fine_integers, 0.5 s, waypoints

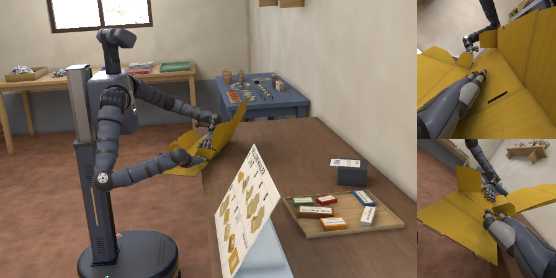R 383 -210 766, 13 28 -95, 40 86 31, 38, tips 59 94 70, 23 141 99, 4 153 102, -18 145 97, -40 123 85. L 471 126 736, -8 -32 -94, 25 91 -33, 30, tips 56 -104 74, 27 -143 97, 4 -154 101, -18 -145 97, -40 -123 85. Base. Camera 386 -2010 1517, 4 95 -31, 100 -6 -6
38336,-21017,76572,6547,29641,4666,3798,5927,9406,7002,2325,14133,9934,408,15275,10228,-1768,14473,9740,-3978,12307,8487,47092,12587,73597,-4109,-30382,5239,2987,5569,-10360,7436,2678,-14343,9678,441,-15351,10146,-1774,-14482,9710,-3955,-12338,8501,0,0,0

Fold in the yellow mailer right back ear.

36451,-19894,77622,6893,29719,4005,3994,5922,9414,6996,2770,14326,9646,566,15692,9816,-1821,14482,9715,-4022,12295,8463,47108,12714,73177,-4097,-30427,4894,1520,5571,-10355,7440,2675,-14153,9893,338,-14550,11046,-1792,-14511,9699,-3971,-12353,8462,11,-1,2
